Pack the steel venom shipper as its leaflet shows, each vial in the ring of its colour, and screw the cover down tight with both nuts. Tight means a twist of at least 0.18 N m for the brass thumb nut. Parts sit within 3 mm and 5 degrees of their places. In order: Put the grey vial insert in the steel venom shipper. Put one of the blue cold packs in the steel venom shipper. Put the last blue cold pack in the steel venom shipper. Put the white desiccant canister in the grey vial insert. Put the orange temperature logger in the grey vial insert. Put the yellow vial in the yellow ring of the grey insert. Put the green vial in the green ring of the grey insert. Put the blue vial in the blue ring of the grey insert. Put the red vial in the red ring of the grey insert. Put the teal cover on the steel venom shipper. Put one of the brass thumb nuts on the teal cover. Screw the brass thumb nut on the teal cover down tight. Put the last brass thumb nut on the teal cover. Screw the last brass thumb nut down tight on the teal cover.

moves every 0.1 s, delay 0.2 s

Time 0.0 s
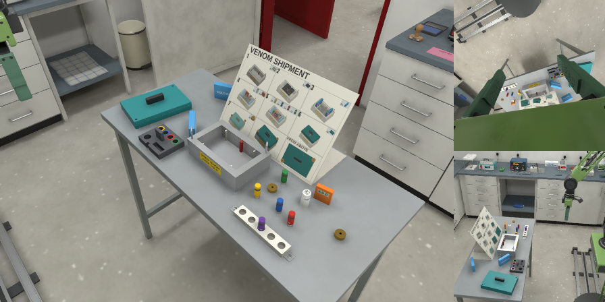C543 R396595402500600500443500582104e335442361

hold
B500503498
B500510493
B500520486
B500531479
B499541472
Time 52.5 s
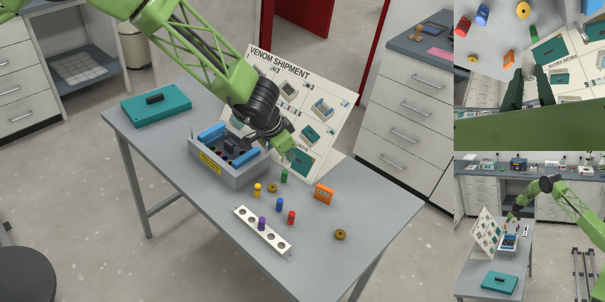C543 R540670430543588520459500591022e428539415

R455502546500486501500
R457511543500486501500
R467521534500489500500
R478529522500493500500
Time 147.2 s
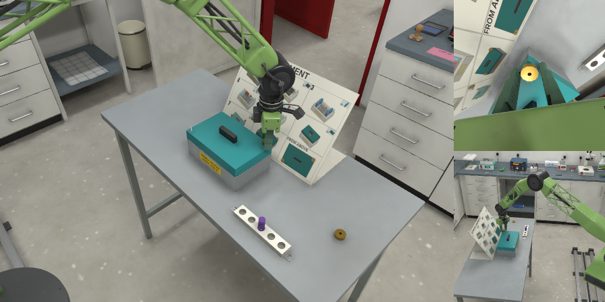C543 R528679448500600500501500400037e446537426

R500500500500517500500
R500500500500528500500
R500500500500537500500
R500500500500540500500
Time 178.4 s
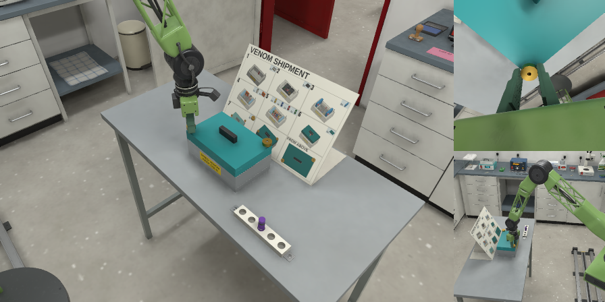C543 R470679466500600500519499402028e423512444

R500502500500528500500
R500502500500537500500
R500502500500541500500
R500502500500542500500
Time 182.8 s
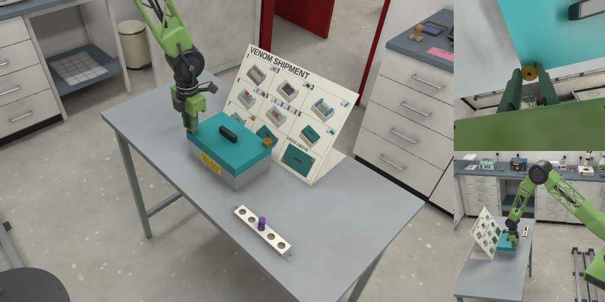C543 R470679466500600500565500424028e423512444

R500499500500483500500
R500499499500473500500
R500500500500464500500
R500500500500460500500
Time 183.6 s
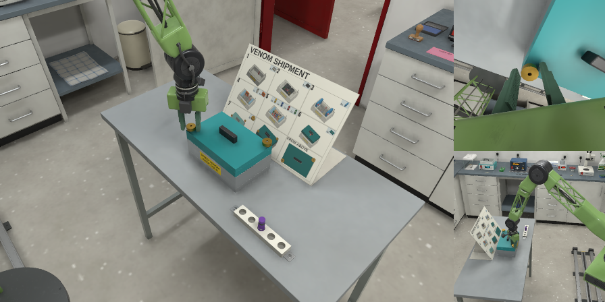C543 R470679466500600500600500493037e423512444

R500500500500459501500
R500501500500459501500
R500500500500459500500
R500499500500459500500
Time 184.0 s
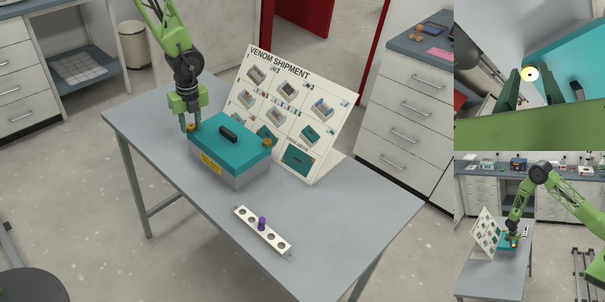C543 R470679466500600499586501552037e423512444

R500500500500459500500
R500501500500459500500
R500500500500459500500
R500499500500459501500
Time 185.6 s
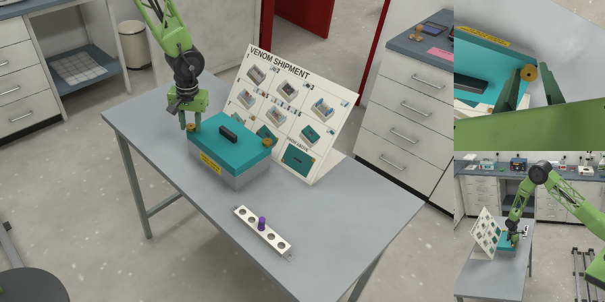C543 R470679466500600499401500515037e423512444

R500500500500459500500
R500500500500459500500
R500500500500460500500
R500500500500460501500
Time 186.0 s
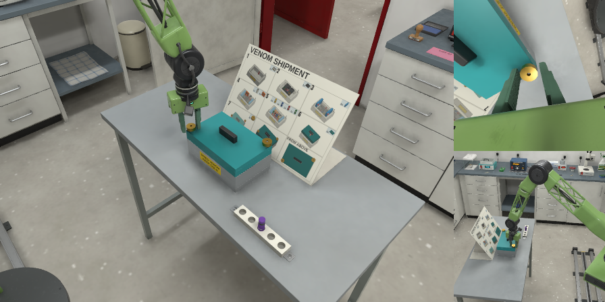C543 R470679466500600499410500456037e423512444

R500500500500459501500
R500500500500459500500
R500500500501459500500
R500500500500459500500
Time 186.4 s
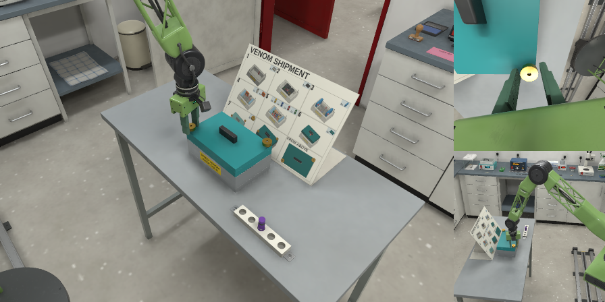C543 R470679466499600499452499413037e423512444

R500500500500463500500
R500500500500471500500
R500500499500481500500
R500501500500491500500
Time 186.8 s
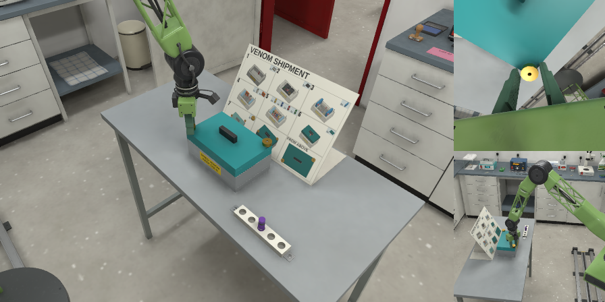C543 R470679466500600500506500400037e423512444

hold
R500499500
R501500500500500500500
R500500500500500500463
R500500500500502500500
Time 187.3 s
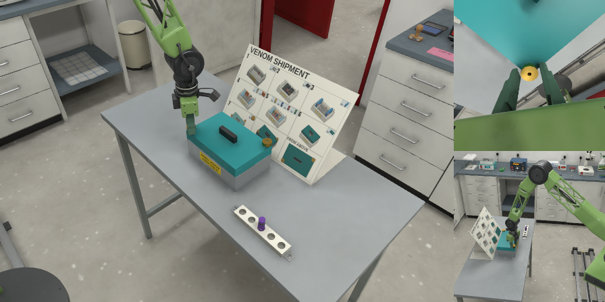C543 R470679466500600500518500402037e423512444

R500500500500505500500
R500500500500512500500
R500500500500520500500
R500500500500531500500
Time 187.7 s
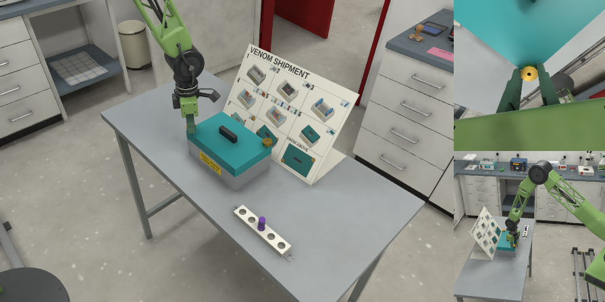C543 R470679466500600500510500400028e423512444

R500500500500538500500
R500500500500540500500
R500500500500541500500
R500500500500541500500
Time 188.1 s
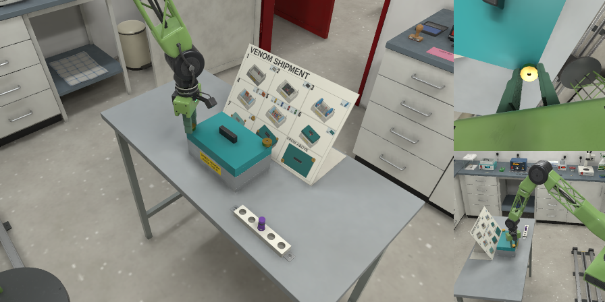C543 R470679466500600500466500406028e423512444

R500500500500541500500
R500500499500541500500
R500499499500541500500
R500499499499541500500
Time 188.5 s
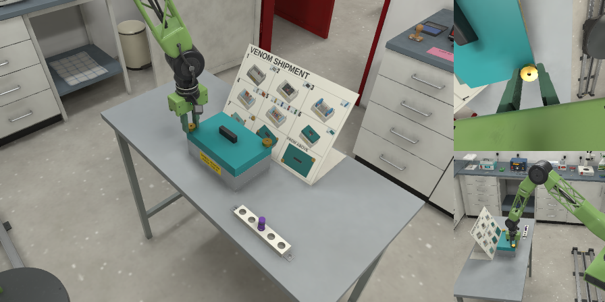C543 R470679466500600500418500442028e423512444

R500499499499541500500
R499499499500541500500
R499499499500541500500
R499499499499541500500
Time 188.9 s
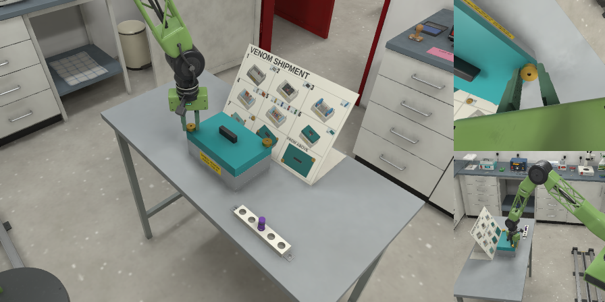C543 R470679466500600500400500499028e423513444

R499499499499541500500
R499499499499541500500
R499499499500541500500
R499499499500541500500
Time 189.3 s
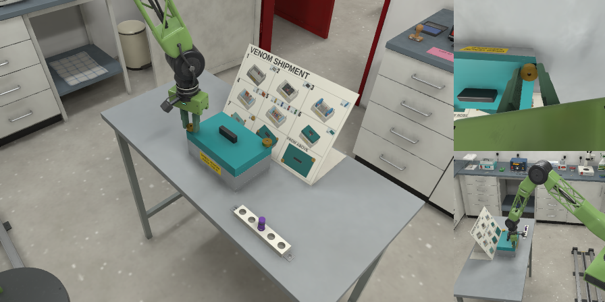C543 R470679466500600500418500557028e423512444

R499499499499541500500
R499499499499541500500
R498499499499541500500
R498499500500541500500
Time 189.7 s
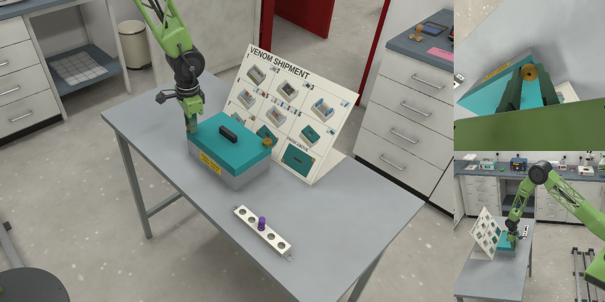C543 R470679466500600500473500596028e423513444

R498499500500541500500
R499499500499541500500
R499499500500541500500
R499499500500541500500
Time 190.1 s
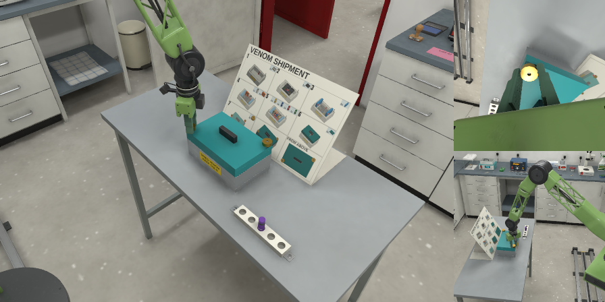C543 R470679466500600500533500594028e423513444

R499499500500541500500
R499499500500540500500
R499499500500540500500
R499499501500541500500
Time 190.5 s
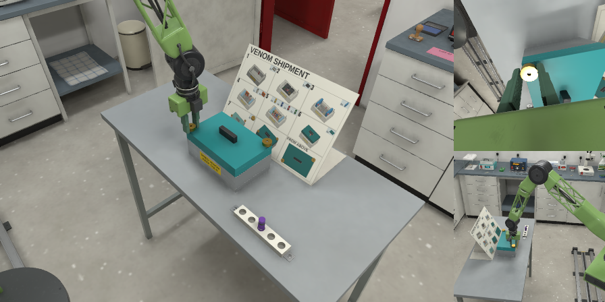C543 R470679466500600500576500565028e423512444

R499499501500541500500
R499499501500541500500
R499499501500541500500
R499499501500541500500
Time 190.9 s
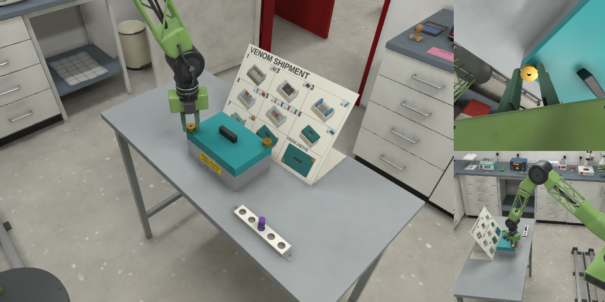C543 R470679465500600500600500510028e423512444

R499499501500541500500
R500499501500541500500
R500499501500535500500
R500499501499527500500
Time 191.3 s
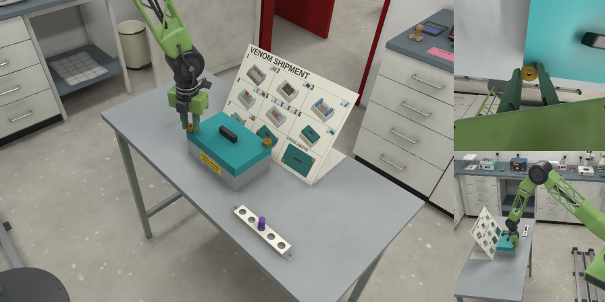C543 R470679466500600500587500451028e423512444

R500499501499516500500
R500499501500506500500
hold
hold
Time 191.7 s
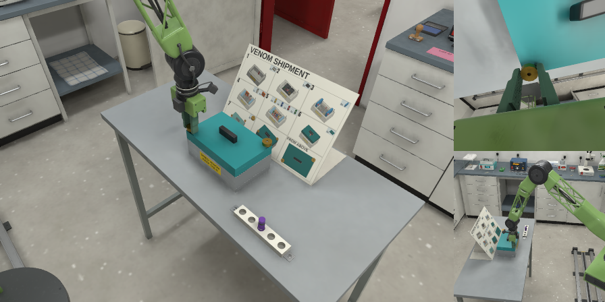C543 R470679466499600499565500424028e423513444

R500499500500499500514
R500500501500496500509
R500500501500490500500
R500500500500483500500
R500500499500472500500
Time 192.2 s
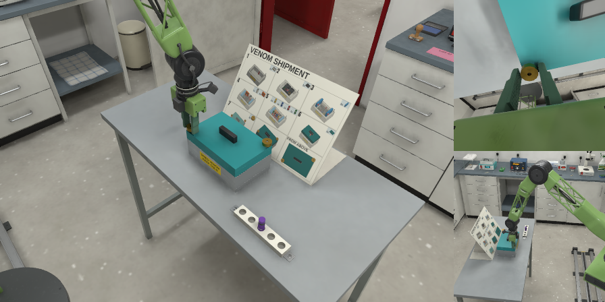C543 R470679466499600499567500426038e423513444

R500500500500463500500
R500500500500460500500
R500500500501459500500
R500500500501459500500
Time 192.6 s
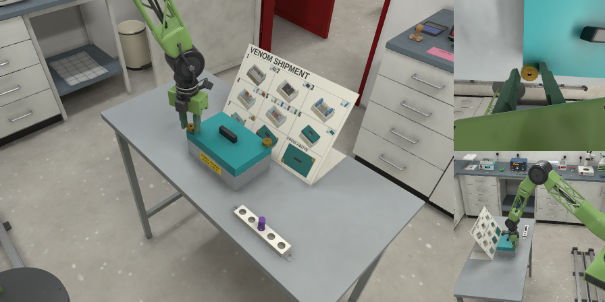C543 R470679466500600499590500457037e423513444

R500500500500459500500
R500500500500459500500
R500500500500459500500
R500500500500459500500
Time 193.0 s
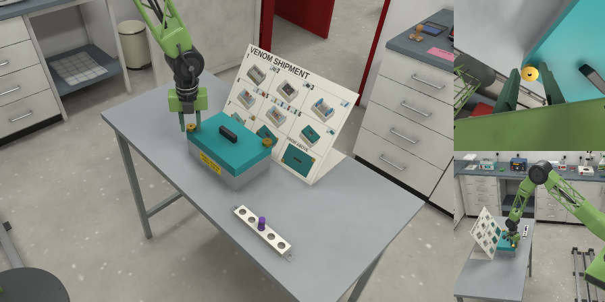C543 R470679466500600500599500516037e423512444

R500500500500459501500
R500500500500459501500
R500500500500460500500
R500500500500460500500
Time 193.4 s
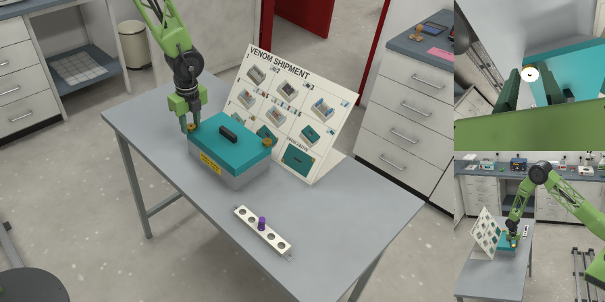C543 R470679466500600500571500570037e423512444

R500500500500459500500
R500500500500459500500
R500500500500459500500
R500500500500459500500
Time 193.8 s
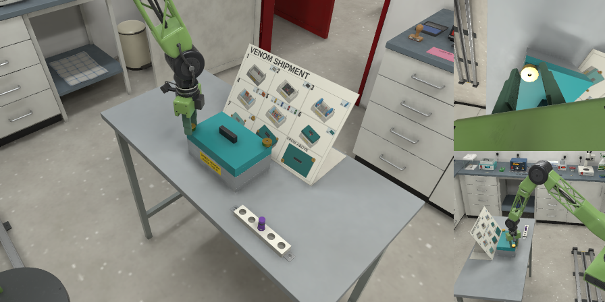C543 R470679466500600500519500598037e423513444

R500500500500459500500
R500500500500459500500
R500500500500459500500
R500500500500459501500
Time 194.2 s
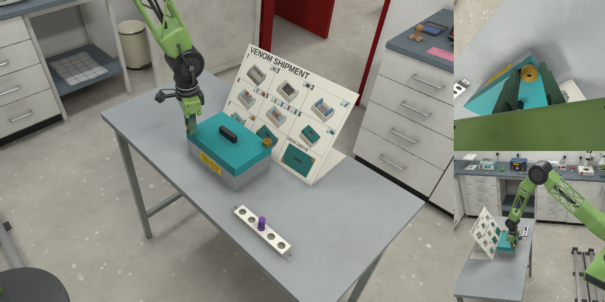C543 R470679466500600500452500588037e423512444

R500500500500459501500
R500500500500459500500
R500500500500460500500
R500500500500460500500
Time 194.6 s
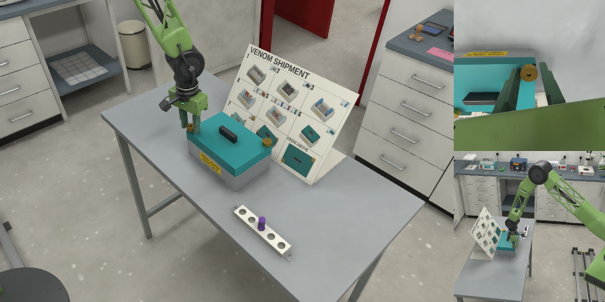C543 R470679466499600500414500551037e423513444

R500500500500459500500
R500500500500459500500
R500500500500459500500
R500500500500459500500
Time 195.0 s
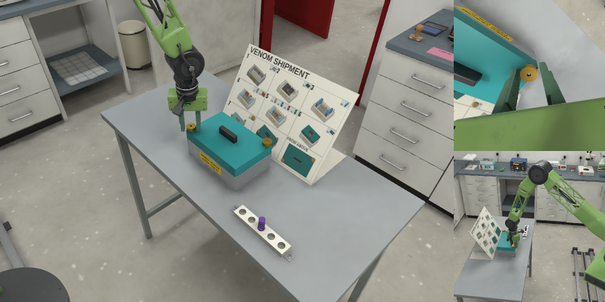C543 R470679466500600500400500493037e423513444

R500500500500459500500
R500500500500459500500
R500500500500459500500
R500500500500459501500
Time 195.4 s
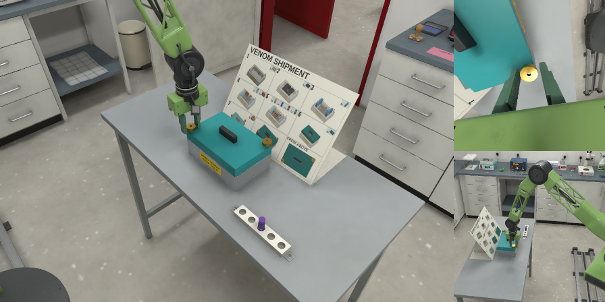C543 R470679466500600499422500437037e423513444

R500500500500459501500
R500500500500459500500
R500500500500463500500
R500499500500471500500
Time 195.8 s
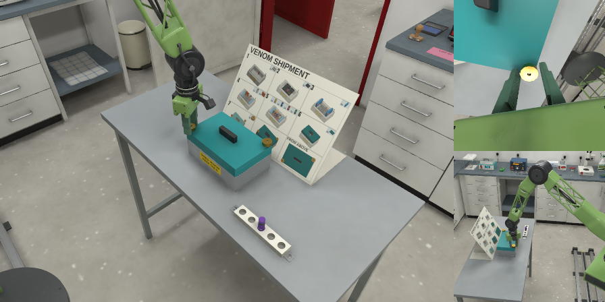C543 R470679466499600499473499404037e423513444

R500500500500481500500
R500500500500491500500
hold
hold
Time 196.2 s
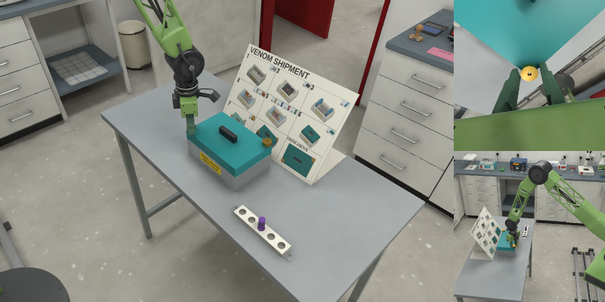C543 R470679466500600499516499401037e423512444

hold
R500500500500501500463
R500500500500504500500
R500500500500510500500
R500500500500517500500
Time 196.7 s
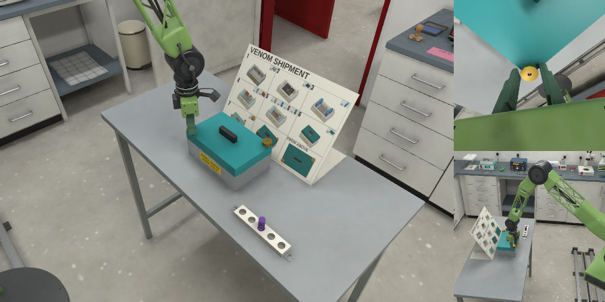C543 R470679466500600499518499402034e423513444

R500500500500528500500
R500500500500536500500
R500500500500540500500
R500500500500541499500
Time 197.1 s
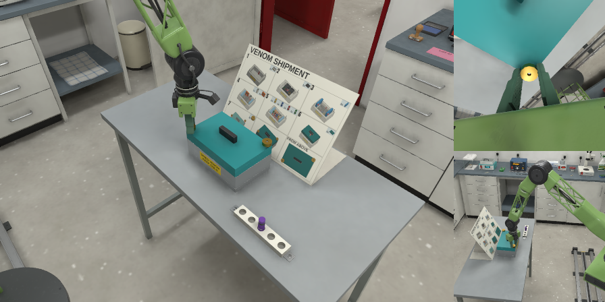C543 R470679466500600499492499400028e423513444

R500500500500541499500
R500500500500541500500
R500499499500541500500
R500499499500541500500
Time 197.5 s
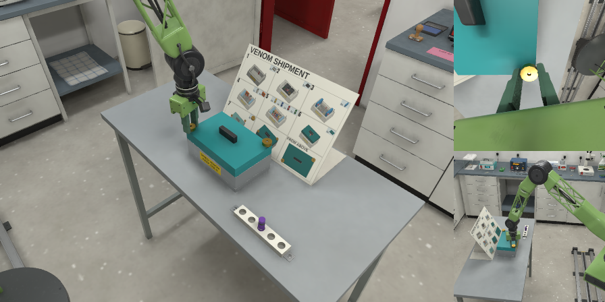C543 R470679466500600499437499422028e423513444

R500499499500541500500
R500499499500541500500
R499499499500541500500
R499499499500541499500
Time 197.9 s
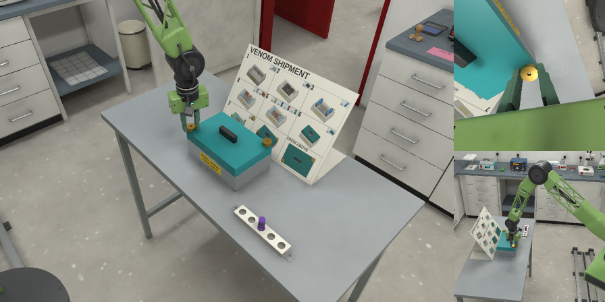C543 R470679466499600500402499480028e423513444

R499499499500541499500
R499499499499541500500
R499499499499541500500
R499499499500541500500
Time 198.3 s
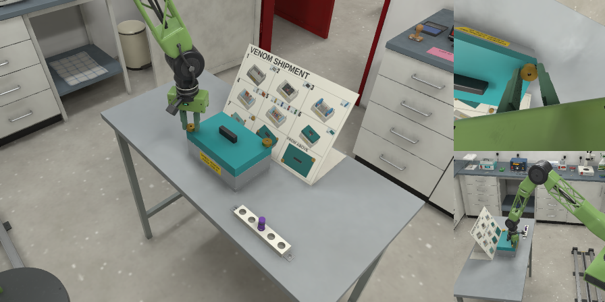C543 R470679466500600500405500532028e423513444

R499499499500541500500
R499499499500541500500
R499499499500541500500
R499499499500541500500
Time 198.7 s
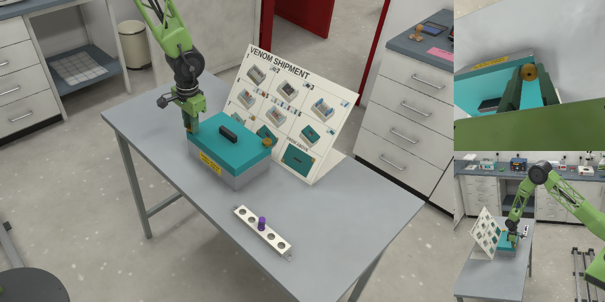C543 R470679466500600500441500581028e423513444

R499499500500541500500
R499499500500541500500
R499499500500541500500
R499499500500541500500
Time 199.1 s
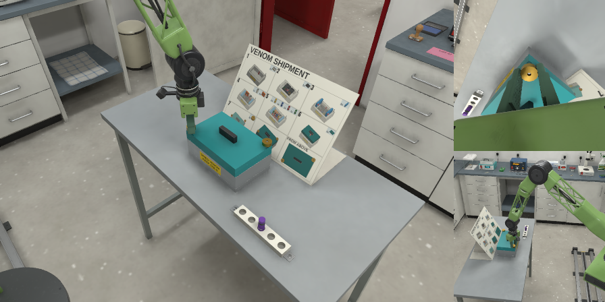C543 R470680466500600500498500600028e424513444

R499499500500541500500
R499499500500542500500
R499499500500542500500
R499499500500541500500
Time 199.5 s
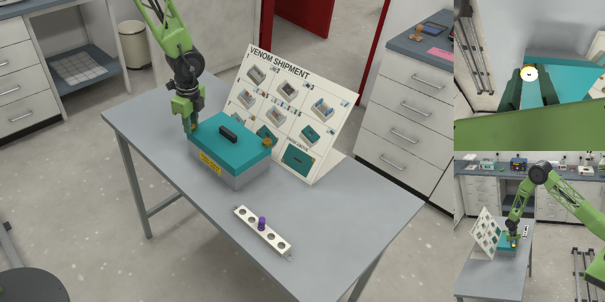C543 R470680466500600500555500583028e424513444

R499499500499541500500
R499499500499541500500
R499499501500541500500
R499499501500541500500
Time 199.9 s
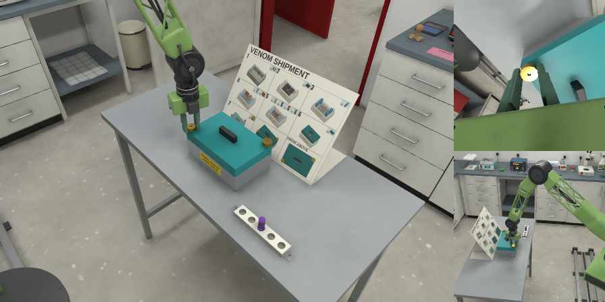C543 R470680466500600500593500536028e424513444

R499499501500541500500
R499499500500541500500
R500499500500541500500
R500499500500537500500
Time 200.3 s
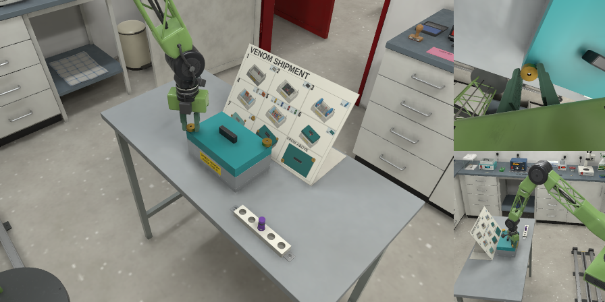C543 R470680466500600500597500476028e424513444

R500499501500529499500
R500499501500520499500
hold
R500499500500502500500
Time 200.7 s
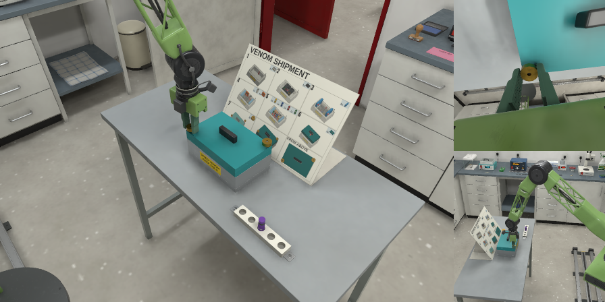C543 R470680466500600500569500427028e424513444

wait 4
R500498500
hold
hold
R500498500500499500514
R500499500500497500509
R500499500500490500500
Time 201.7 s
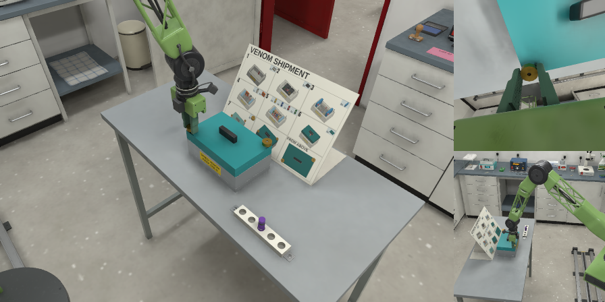C543 R470680466500600500565500424028e424513444

R500500500500482500500
R500500500500472500500
R500500500500464500500
R500500500500460500500
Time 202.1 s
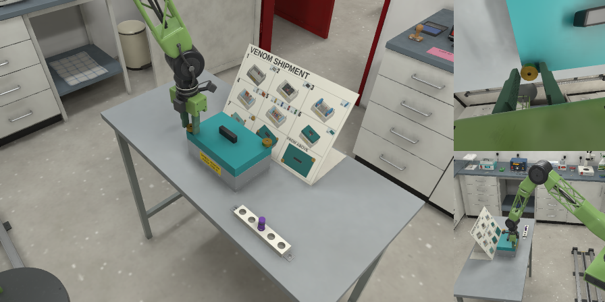C543 R470679466500600500576500435037e423512444

R500500500500459500500
R500500500500459500500
R500500500500459500500
R500500500500459500500
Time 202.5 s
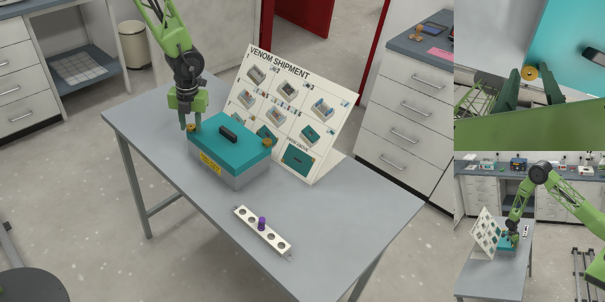C543 R470679466500600500599500486037e423512444

R500500500500460500500
R500500500500460501500
R500500500500459501500
R500500500500459500500
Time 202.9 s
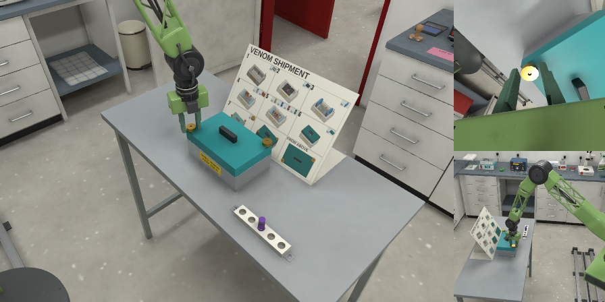C543 R470679466500600500589500545037e423512444

R499500500500459500500
R500500500500459500500
R500500500500459500500
R500500500500459500500
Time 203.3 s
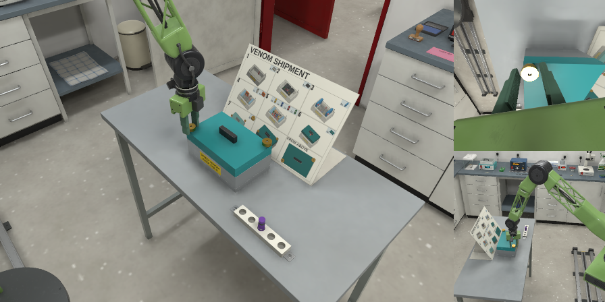C543 R470679466500600500547500588037e423512444

R500500500500459500500
R500500500500459500500
R500500500500459500500
R500500500500459500500
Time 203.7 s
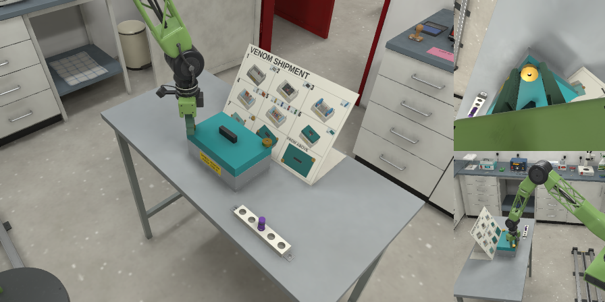C543 R470679466500600500488500599037e423512444

R500500500500459501500
R500500500500460501500
R500500500500460500500
R500500500500459500500
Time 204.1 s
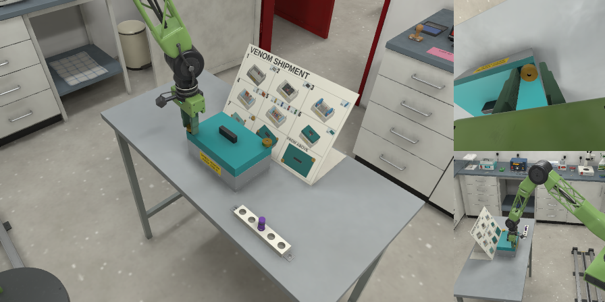C543 R470679466500600500433500574037e423512444

R500500500500459500500
R500500500500459500500
R500500500500459500500
R500500500500459500500
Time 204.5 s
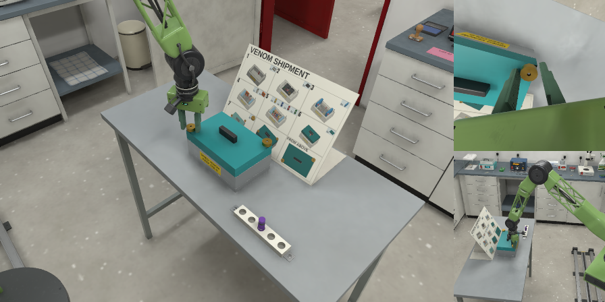C543 R470679466500600500403500523037e423513444

R500500500500459500500
R500500500500459500500
R500500500500459500500
R500500500500459500500
